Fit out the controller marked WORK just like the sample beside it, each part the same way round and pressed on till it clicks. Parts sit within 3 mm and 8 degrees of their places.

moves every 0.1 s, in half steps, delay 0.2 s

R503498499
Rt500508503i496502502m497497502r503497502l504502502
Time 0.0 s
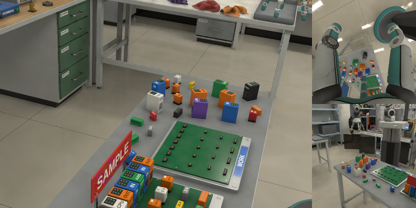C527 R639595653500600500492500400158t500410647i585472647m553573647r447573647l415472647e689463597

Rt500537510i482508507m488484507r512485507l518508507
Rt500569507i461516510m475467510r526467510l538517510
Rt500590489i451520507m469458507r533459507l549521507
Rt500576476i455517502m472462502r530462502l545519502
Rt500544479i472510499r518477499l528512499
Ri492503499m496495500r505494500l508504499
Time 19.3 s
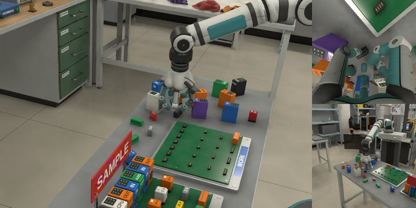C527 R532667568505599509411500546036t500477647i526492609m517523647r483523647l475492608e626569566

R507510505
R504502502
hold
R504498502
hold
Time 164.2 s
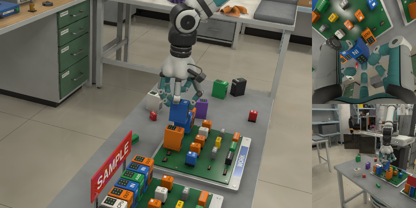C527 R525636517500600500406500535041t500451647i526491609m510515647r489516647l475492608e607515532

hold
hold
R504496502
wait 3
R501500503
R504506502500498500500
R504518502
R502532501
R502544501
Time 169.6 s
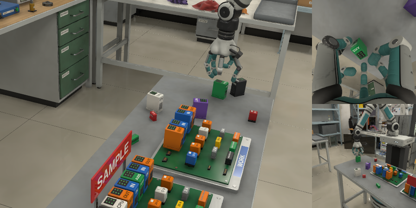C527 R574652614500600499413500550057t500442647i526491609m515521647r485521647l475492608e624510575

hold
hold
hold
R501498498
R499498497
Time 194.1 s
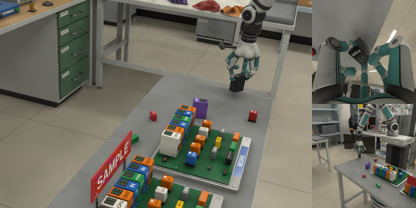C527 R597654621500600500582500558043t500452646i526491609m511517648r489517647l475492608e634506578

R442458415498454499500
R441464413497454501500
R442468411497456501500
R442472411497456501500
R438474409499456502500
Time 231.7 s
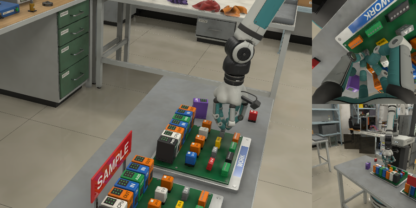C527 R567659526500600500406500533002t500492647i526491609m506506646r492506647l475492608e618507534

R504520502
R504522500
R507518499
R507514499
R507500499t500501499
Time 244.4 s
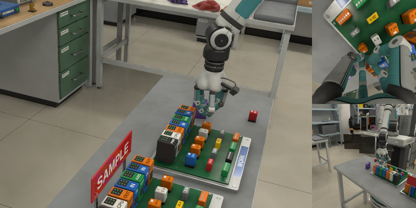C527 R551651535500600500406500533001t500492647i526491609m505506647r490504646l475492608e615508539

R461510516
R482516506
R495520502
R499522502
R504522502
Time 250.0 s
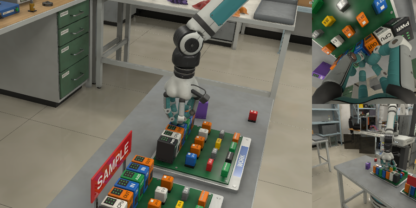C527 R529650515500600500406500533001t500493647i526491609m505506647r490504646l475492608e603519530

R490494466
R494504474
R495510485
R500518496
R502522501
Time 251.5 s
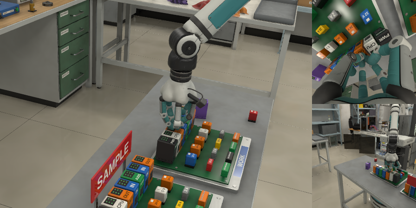C527 R525649506500600500406500533001t500493647i526491609m505506647r490504646l475492608e602521526

R491504475
R497510486
R500518494
R503520499
R504522502
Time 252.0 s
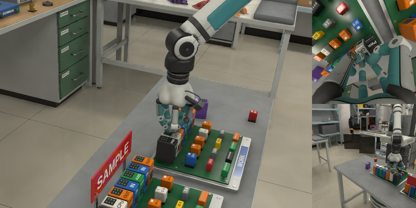C527 R523649499500600500406500533001t500493647i526491609m505506647r490504646l475492608e601524523

R503526503
R503522503
R504518502
R504504502
R504488500
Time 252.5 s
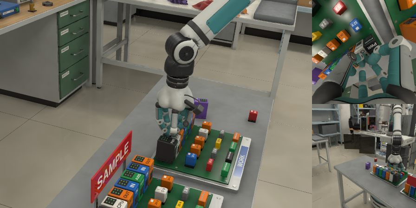C527 R523651498499600500406499533000t500493646i526491609m505506646r490503646l475492608e599525522

R501478492
R497474481
R493484471
R489494465
R492504473
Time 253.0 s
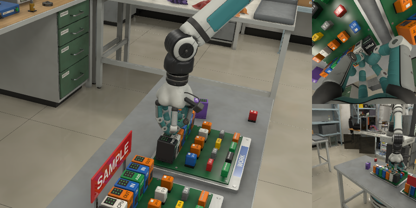C527 R522648496500600500406500533001t500493647i526491609m505506647r490504646l475492608e600524522

R497512486
R500518496
R503520499
R504522502
R504526502
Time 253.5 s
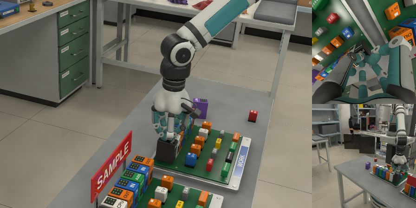C527 R520650490500600500406500533001t500493647i526491609m505506646r490503646l475492608e598528518

R504522502
hold
hold
R512504498
R523484497
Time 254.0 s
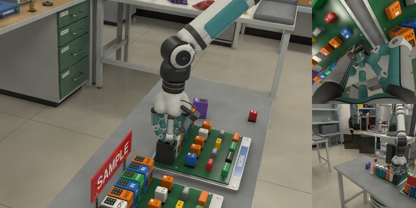C527 R520651490499600500406499533000t500493646i526491609m505506646r490503646l475492608e598529518

R550452489
R573422481
R587412473
R588414470
R579424472
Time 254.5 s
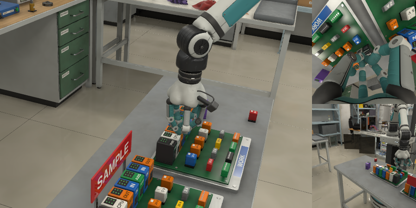C527 R532640486499600500406499533001t500493647i526491609m505506647r490504646l475492608e606519519

R566438478
R547458485
R532474492
R517488496
hold
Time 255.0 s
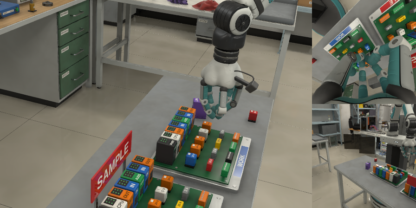C527 R549624480499600500406499533001t500493647i526491609m505506647r490504646l475492608e624506521

hold
hold
Rt500497501i501500504m502502501r499503501l499500504
Rt500476507i509497521m513519507r488520507l491497521
Rt500451509i532490537m531543508r472545508l468490537
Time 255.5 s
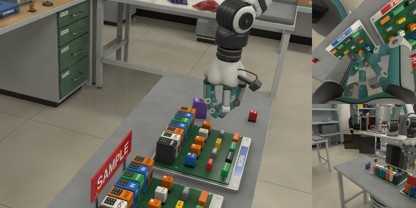C527 R550623479500600500406500533001t500493647i526491609m506506647r490504646l475492608e626505521

Rt500434501i547485532m541557500r464557501l452485533
Rt500444494i549484515m535549493r468550493l451484516
Rt500464491i531490502l469490502
Ri515495498l485495498
hold
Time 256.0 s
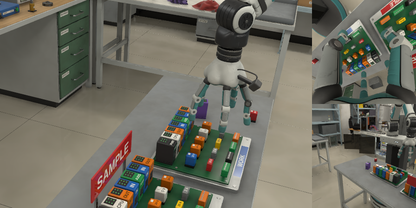C527 R550623479500600500406500533143t500420651i577475648m547564650r453564650l423475648e626505521

Rt500498499
Rt500500499
hold
Rm500501500
hold
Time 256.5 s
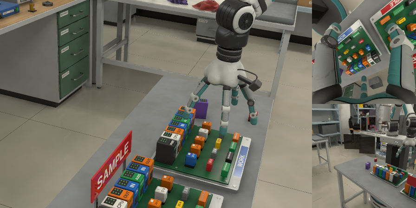C527 R550623479500600500406500533158t500410646i585472646m553572647r447572646l414472647e626505521

Rt500500501
hold
hold
hold
hold
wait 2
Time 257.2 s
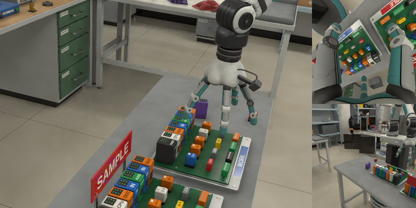C527 R550623479500600500406500533158t500410647i585472646m553573647r447572646l414472647e626505521

hold
hold
hold
hold
hold
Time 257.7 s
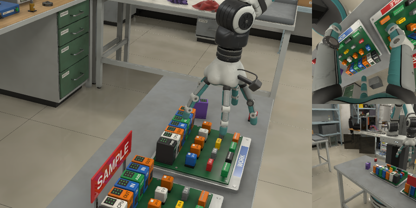C527 R550623479500600500406500533158t500410647i585472646m553573647r447572646l414472647e626505521

done
